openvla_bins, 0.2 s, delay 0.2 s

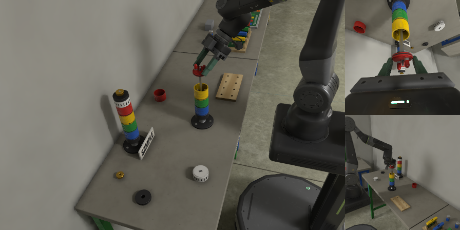R 107 -176 1086, -55 77 32, 43 59 -69, 55. Base. Camera 911, -10 -72 -69

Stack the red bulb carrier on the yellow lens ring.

128 131 131 128 128 128 106 128 128 128
